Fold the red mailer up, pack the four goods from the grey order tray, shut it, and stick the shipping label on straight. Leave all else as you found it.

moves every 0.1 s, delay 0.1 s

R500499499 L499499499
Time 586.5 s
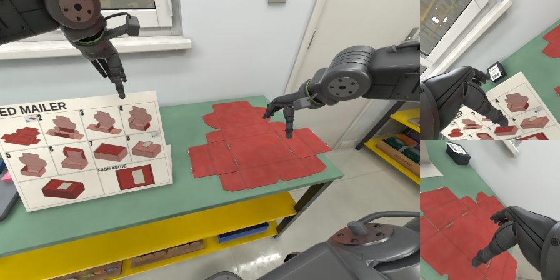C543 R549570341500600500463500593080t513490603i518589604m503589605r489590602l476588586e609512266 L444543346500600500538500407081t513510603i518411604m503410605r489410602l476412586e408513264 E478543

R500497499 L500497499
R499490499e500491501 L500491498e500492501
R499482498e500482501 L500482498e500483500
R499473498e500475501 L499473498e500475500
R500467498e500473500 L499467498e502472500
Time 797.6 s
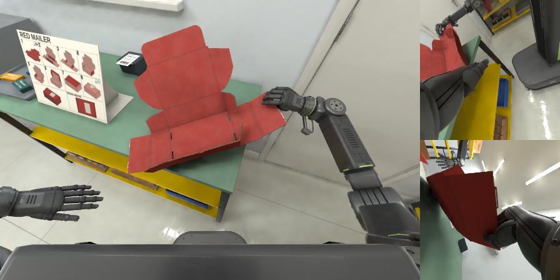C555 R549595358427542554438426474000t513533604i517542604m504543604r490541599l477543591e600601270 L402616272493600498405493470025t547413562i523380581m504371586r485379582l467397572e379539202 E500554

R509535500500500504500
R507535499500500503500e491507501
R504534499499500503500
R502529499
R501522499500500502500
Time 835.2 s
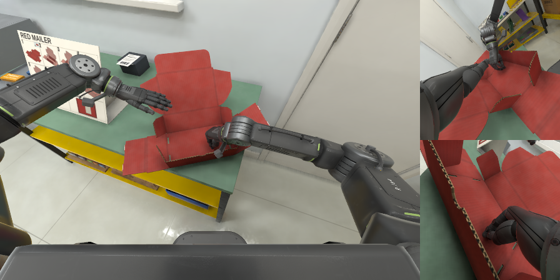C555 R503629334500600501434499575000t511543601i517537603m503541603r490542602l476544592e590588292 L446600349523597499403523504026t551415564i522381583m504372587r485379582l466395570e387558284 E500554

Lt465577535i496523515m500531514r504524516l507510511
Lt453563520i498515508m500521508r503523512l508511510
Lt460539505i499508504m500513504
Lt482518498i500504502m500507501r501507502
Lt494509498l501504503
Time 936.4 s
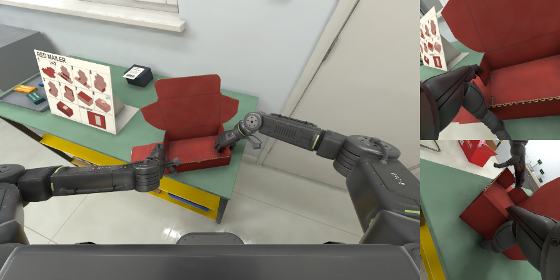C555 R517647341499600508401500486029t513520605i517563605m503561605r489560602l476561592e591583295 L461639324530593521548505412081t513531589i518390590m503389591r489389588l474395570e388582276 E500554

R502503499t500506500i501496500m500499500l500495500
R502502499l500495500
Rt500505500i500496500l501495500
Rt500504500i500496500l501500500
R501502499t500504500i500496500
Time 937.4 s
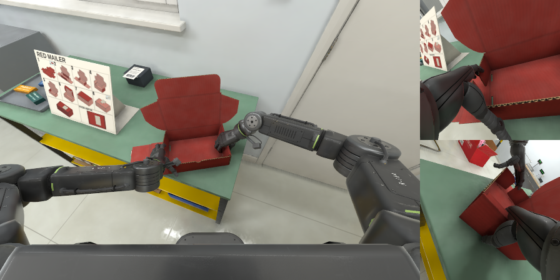C555 R517647341499600508401500486016t513531605i518559606m503560605r489559602l477557592e591583294 L461639324530593521548505412081t513531589i518390590m503389591r489389588l474395570e388582276 E500554

Rt505533480i499479492m500489496r500495499l500498500
Ri499485494m500493497r500496499l500498500
R500502499t505532480m500495499r500496499
Ri500488496m500497500l500498500
Rl500498500
Rm501497499r501498500 Lt500500499
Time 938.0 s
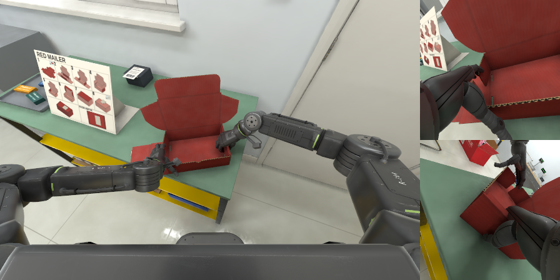C555 R517647341501600509401502486004t513534604i518550604m503552603r489553601l477554592e591582295 L461639324530593521548505412081t513531589i518390590m503389591r489389588l474395570e388582276 E500554

Rt504531481m501496498l500498500
Rl500498499 L500499499
Rr500498500 L500497498
L500495496t501500500
L500493495
Rr500497499 L500492494
L501492494t499500500i482489484e499494502
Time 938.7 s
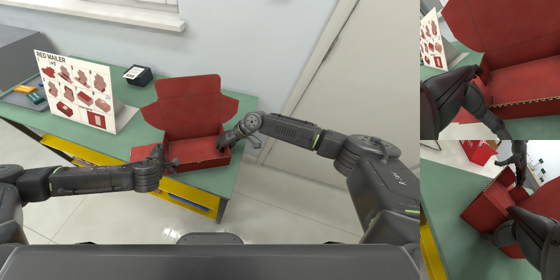C555 R517647341500600509401501486004t513534604i518550604m504552603r490552602l477552591e591583294 L461638323530593521548504412081t514531588i518390590m503389591r489389588l474395570e388581275 E500554

Rl501499500 L502491493e500483512
L503491493e503472522
L503491493t499500501i482489484e506463529
L501492494m512516506e508459530
L499493495e509463526
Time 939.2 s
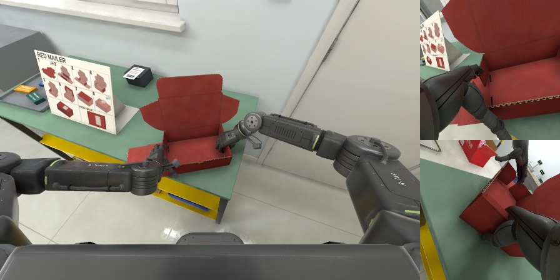C555 R517648341499600509401500486004t513535603i518551604m504552603r490553602l477553591e591583294 L462635320531593521548504412081t513531588i518391590m503390591r489389588l474395570e389574281 E500554

L499494496e508472519
L499496497i482488483
Rt505530482i499488495m500495498
hold
Lm513516506
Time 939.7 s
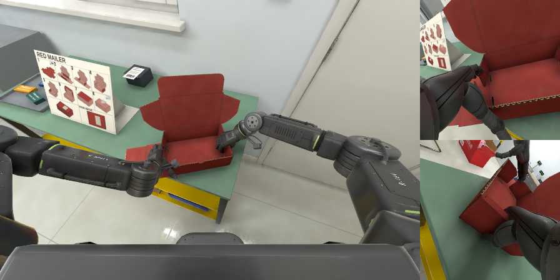C555 R517648341498600509401500486004t512535603i518551604m504552603r490553602l477553592e591583294 L462633319531593521548504412081t513531589i518391590m503390591r489389588l474395570e391563288 E500554

hold
hold
Li499493492
Li504490490
Rr500495498l500498500 Li506488489
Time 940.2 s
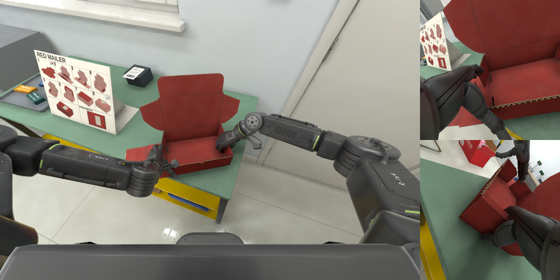C555 R517648341499600509401500486004t513535603i518550604m504552603r490553602l477553592e591583294 L462633319530593521548504412081t513531589i518391590m503390591r489389588l474395570e391563288 E500554

Li501488489
Li492487488m507514504
Li490487488
Rt506529483i499489496m500494498
hold
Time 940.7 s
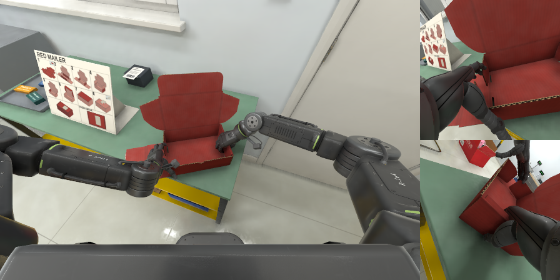C555 R517648341499600509401500486004t512535603i518550604m504552603r489553601l477553592e591583294 L462633319531593521548504412081t513531589i528390588m510392592r489389588l474395570e391563288 E500554

Li490488487
Li490488487
hold
Li490488487
Li490488487
